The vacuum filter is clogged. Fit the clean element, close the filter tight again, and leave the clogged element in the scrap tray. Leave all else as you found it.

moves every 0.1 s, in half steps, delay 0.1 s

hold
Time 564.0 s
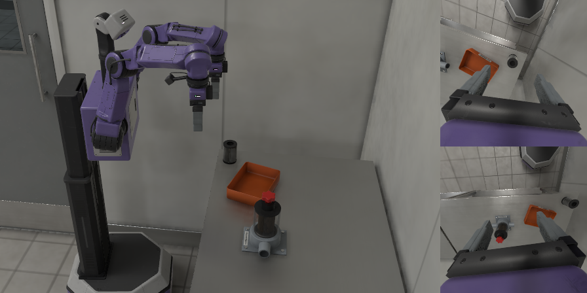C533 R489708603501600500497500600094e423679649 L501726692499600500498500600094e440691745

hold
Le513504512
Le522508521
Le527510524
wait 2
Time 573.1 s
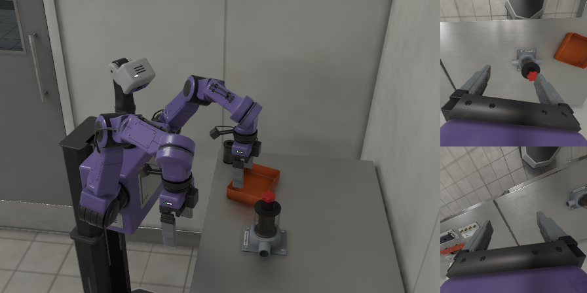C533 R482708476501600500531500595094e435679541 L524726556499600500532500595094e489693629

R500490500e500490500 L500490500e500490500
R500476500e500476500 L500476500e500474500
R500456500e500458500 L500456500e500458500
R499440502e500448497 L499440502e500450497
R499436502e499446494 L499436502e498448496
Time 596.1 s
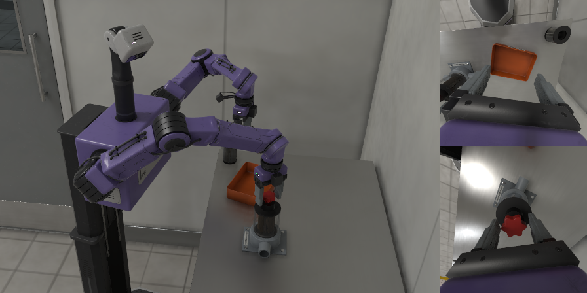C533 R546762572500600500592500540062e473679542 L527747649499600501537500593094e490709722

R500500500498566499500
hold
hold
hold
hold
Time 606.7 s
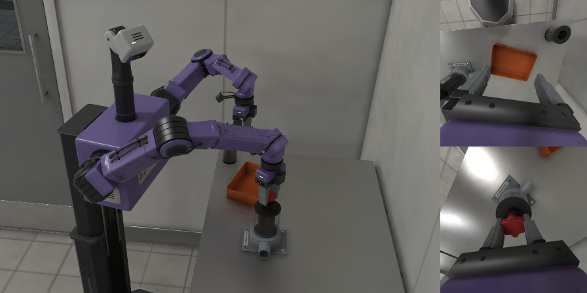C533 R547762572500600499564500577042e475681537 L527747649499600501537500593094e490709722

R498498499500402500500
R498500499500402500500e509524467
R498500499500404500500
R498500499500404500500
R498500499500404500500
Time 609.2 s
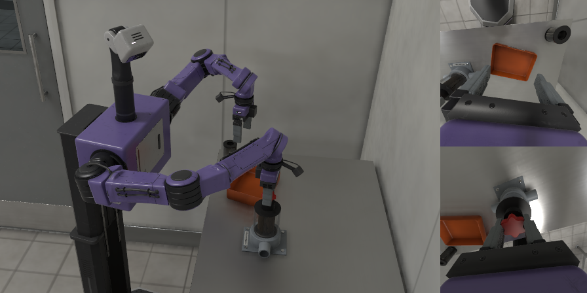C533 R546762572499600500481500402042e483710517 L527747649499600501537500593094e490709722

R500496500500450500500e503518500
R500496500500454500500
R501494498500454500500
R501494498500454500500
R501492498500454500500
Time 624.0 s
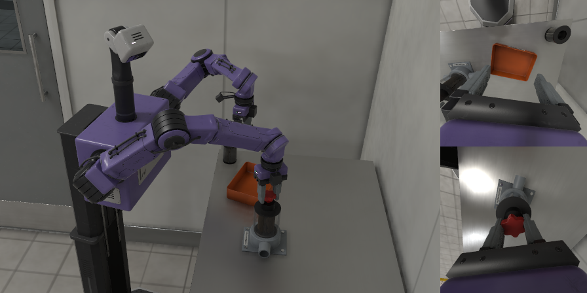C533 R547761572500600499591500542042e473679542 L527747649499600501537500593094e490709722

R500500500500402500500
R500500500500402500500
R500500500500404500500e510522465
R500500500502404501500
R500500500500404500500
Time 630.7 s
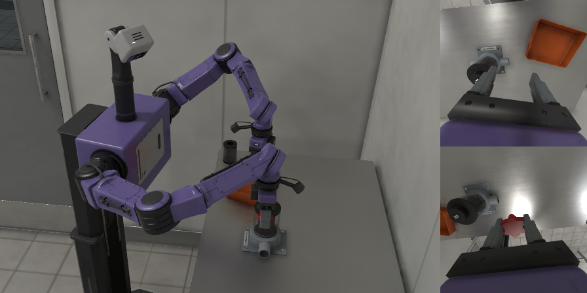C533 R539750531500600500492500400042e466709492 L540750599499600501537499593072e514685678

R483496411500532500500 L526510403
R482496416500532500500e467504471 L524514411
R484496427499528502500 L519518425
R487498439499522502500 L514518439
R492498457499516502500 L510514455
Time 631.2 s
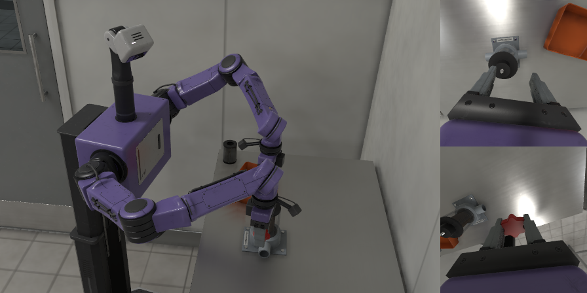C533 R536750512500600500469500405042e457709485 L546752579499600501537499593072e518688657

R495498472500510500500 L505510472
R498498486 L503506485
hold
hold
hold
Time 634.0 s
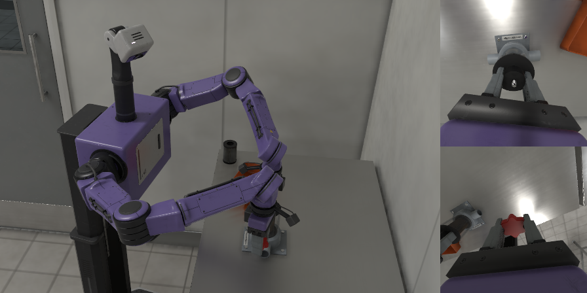C533 R534750506499600500462500408042e455709483 L546769572499600501537500593042e521695650

L501482498
L500474500
L498468499
L498466499
L500464500
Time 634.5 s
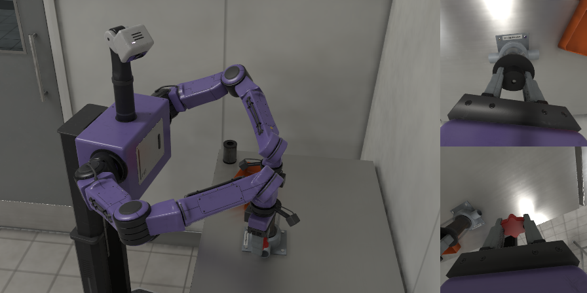C533 R534750506499600500462500408042e455709483 L546765572499600501537499593042e520693650

L501462498e496492505
L501466498e496494505
L498470499
L498476499
L500482500
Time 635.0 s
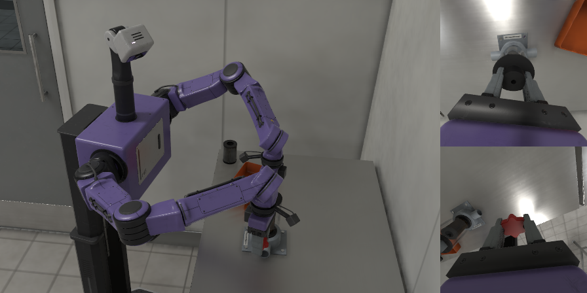C533 R534750506499600500462500408042e455709483 L546758572499600501537500593042e519691650

L500490500
hold
hold
L500498500
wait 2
L499490502
L499480502
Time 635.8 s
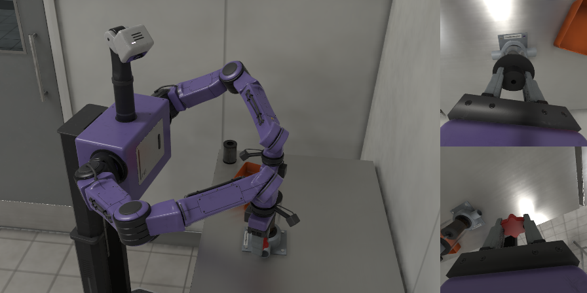C533 R534750506499600500462500408042e455709483 L547756572499600501537499593042e519690650

L499462502
L497446500
L497426500
L499414502e484474498
L500408503
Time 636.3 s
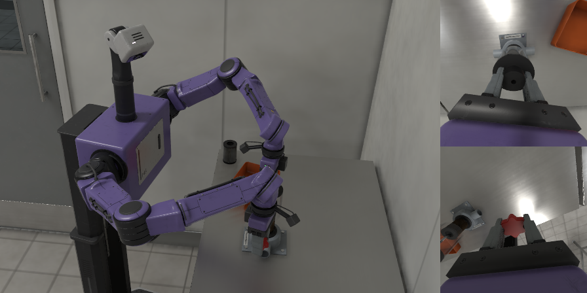C533 R534750506499600500462500408042e455709483 L546748572499600501537500593042e517686650

L503410507
L510422517
L521438530
L533462546
L544480559e508506540
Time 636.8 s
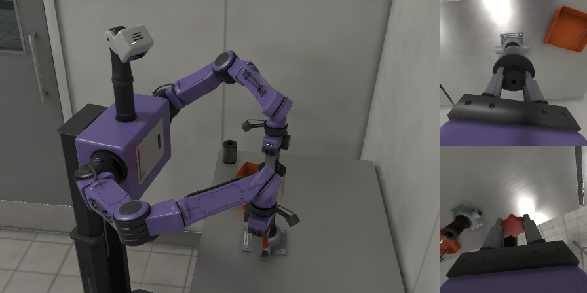C533 R534750506499600500462500408042e455709483 L548730575499600501537499593042e513681651

L553492570
L557500575
L555506574
L552516572500500500500
L548528567e515526545
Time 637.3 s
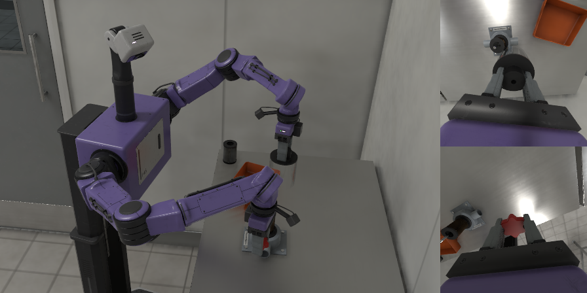C533 R535750506499600500462500408042e455709483 L559728589499600500537500593042e515682660

L544542562
L541556559
L541564559
L539568555
L535570550
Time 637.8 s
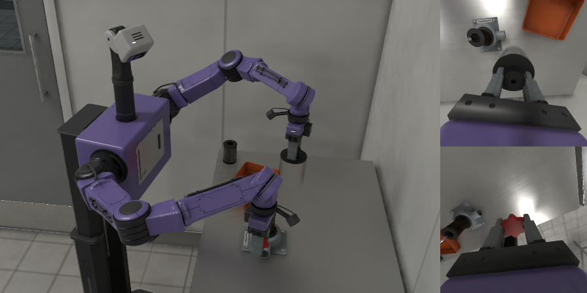C533 R534750506499600500462500408042e455709483 L569738602499600500537500593042e518688669

L528574540e513542529
L522580531
L516586519
L510590510
L505592504
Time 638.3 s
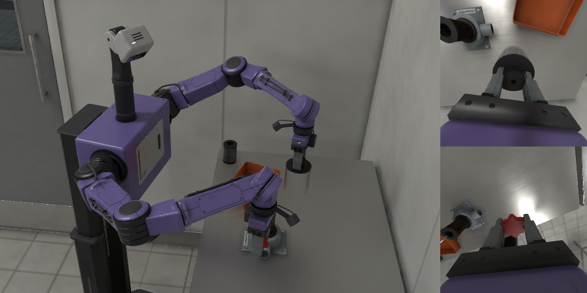C533 R534750506499600500462500408042e455709483 L575755611499600500537500593042e521697675

L501588498e512538504
L498580499e512538504
L497570500
L497556500
L497544500
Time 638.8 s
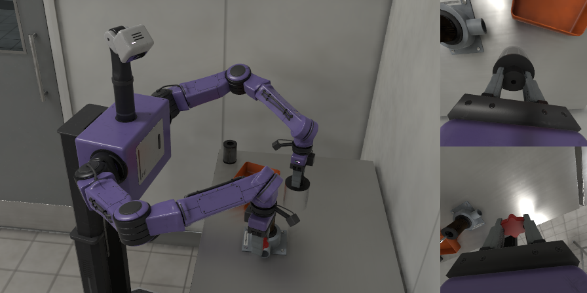C533 R534750506499600500462500408042e455709483 L576773611499600501537500593042e524704675

L499530502
L500522500
L500512500
L499508502
L497504500
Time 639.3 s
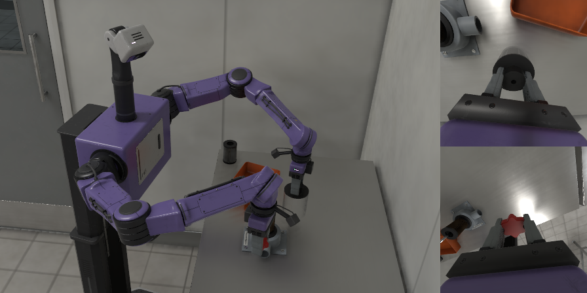C533 R534750506499600500462500408042e455709483 L576781611499600501537500593042e525707675

hold
hold
hold
L500498500
L500498500500500500540
hold
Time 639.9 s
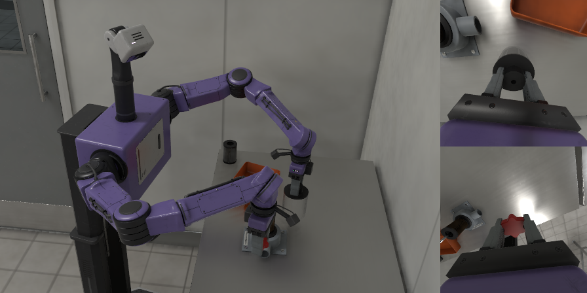C533 R534750506499600500462500408042e455709483 L576781611499600501537500593042e525707675

hold
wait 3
L500494500
L499482502
L497464500
L496448499e493482507
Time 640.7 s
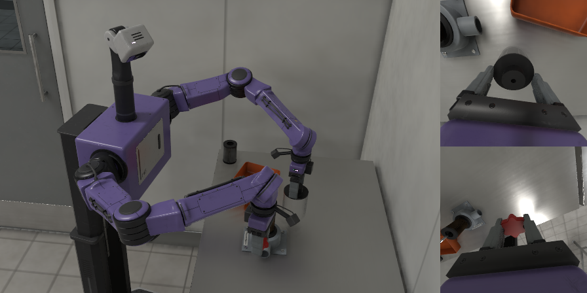C533 R534750506499600500462500408042e455709483 L576780611499600501537500593082e524707675

L491434491
L486428482
R500498500 L476430468
L467438454
L459446441e495472472
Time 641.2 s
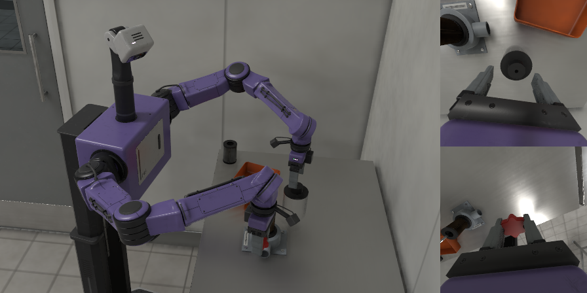C533 R534750506499600500462500408042e455709483 L573767608499600500537500593082e523701674

L455450436
L452456433
L449464434
L446476431
L445484429e494486457
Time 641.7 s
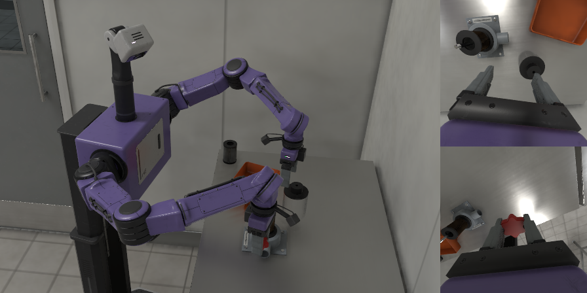C533 R534750506499600500462500408042e455709483 L564757595499600501537500593082e521694667

L445494426e497492453
L446498424e496494450
L450506429e496494450
L454516437e498502454
L463528452e500508466
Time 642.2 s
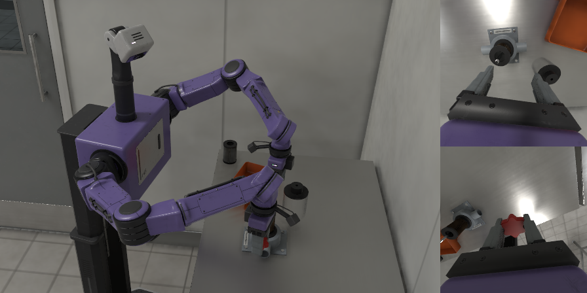C533 R534750506499600500462500408042e455709483 L552755579499600501537500593082e520692656

L473540466
L486556482
L494566495
L497574500
L500574500e514536498
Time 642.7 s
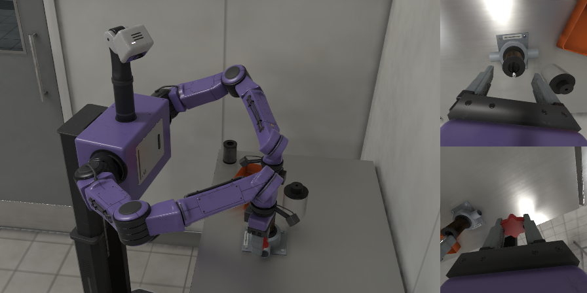C533 R534750506499600500462500408042e455709483 L547764572499600501537500593082e521695651

L500568497
L500560497
L498544499
L500528500
hold
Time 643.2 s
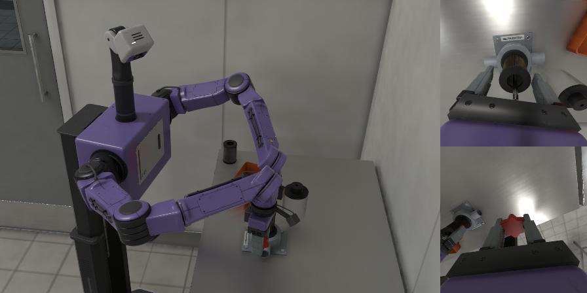C533 R534750506499600500462500408042e455709483 L547778572499600501537500593082e523701649

L500504500
hold
hold
L499500502500500500488
L499500504500500500460
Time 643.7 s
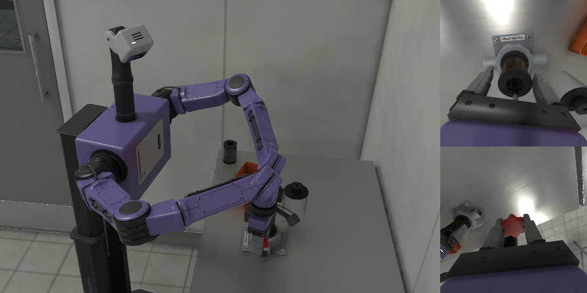C533 R534750506499600500462500408042e455709483 L547780572499600501537500593082e523702649

L499500504500500500460
L499500504500500500490
L499500502500500500490
L499500502500500500490
hold
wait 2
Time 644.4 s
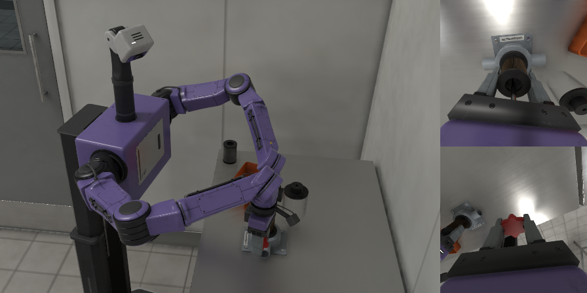C533 R534750506499600500462500408042e455709483 L546780573499600500537500593058e524701650

hold
L500496500
L500492500
L498486499
L498482499
L497478500
L499476502
L500474500
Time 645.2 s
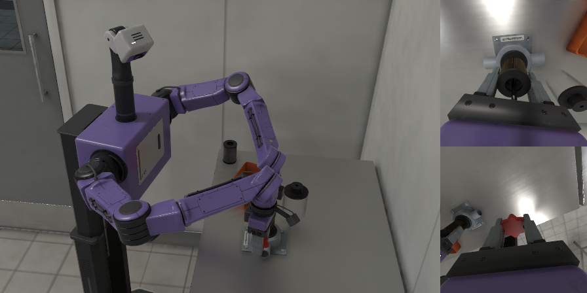C533 R534750506499600500462500408042e455709483 L546778572499600500537500593058e523700650

L500474500
L500474500e498494506
L499476502
L499480502
L499486502
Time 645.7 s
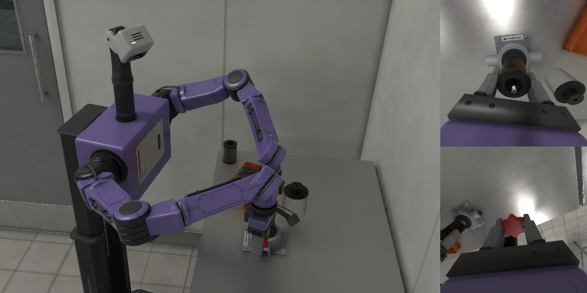C533 R534750506499600500462500408042e455709483 L546772572499600500537500593058e522698651

hold
hold
L500498500
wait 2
L500490500
L500478500
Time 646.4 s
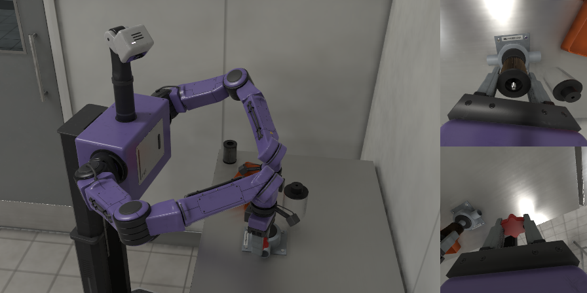C533 R534750506499600500462500408042e455709483 L546770573499600500537500593058e522697651

L500458500
L500440500
L499420502e487470505
L499408502e485468507
L499402504e483466507
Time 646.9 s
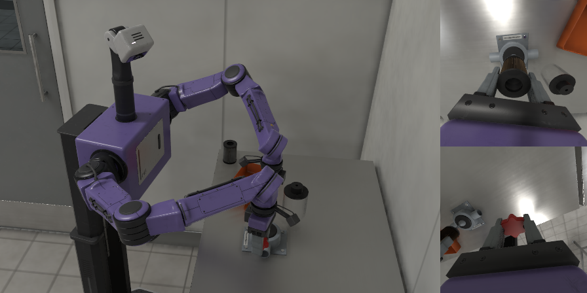C533 R534750506499600500462500408042e455709483 L546761573499600500537500593058e520693651

L499406509e481464506
L496420522
L496438536500502500500
L494462560
L494482577
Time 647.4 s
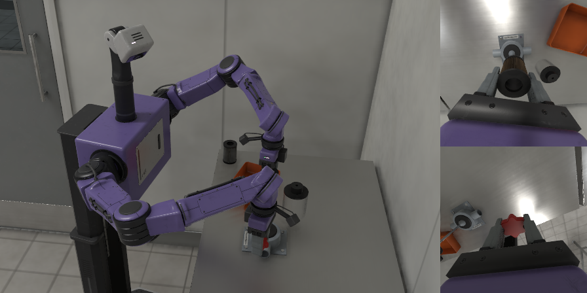C533 R534750506499600500462500408042e455709483 L546743576500600500537500593058e517685655

L493496591502502501500e494498587
L494506597502502501500e495508593
L492514597e492514593
L491522595502502501500e488516592
L488532592e486522588
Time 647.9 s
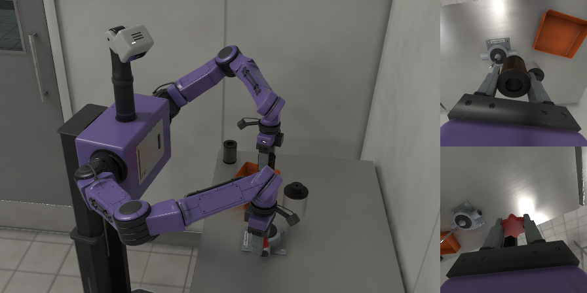C533 R534750506499600500462500408042e455709483 L545741594500600500539500592058e515685673

L487542589e485530586
L489552588502502501500
L490556586
L491558585500502500500
L494558584
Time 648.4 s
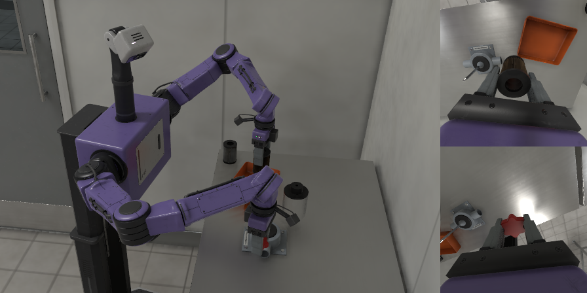C533 R534750506499600500462500408042e455709483 L543750613499600500540500592058e512691691

L494556584500502500500
L495556583e471554568
L493554581502502501500e469556564
L493556579
L493562571
